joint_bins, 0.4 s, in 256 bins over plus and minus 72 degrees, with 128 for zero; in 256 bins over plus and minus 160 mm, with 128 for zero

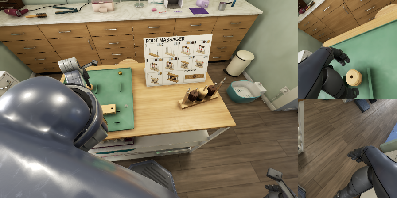R joints 35 -10 0 136 0 -100 0, 276 -328 939, -17 12 -98, 80 -56 -21, 96, tips 15 -12 123, 21 106 124, 4 106 125, -13 107 122, -28 104 102. L joints 76 29 -15 88 6 -80 4, 311 651 937, 0 -1 -100, -46 -89 1, 65, tips 15 -7 124, 24 -87 125, 6 -87 125, -10 -40 66, -21 -39 59. Torso joints 647. Base. Head 33 56. Camera 91 41 1497, 47 31 -83, 55 -83 0

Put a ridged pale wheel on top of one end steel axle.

128 128 128 128 128 128 128 255 128 128 128 128 128 128 128 128 128 128 128 128 128 128 128 129 129 129 123 129 132 126 174 128 128 128 128 128 128 128 128 128 128 128 128 128 128 128 128 128 128 128 128 128
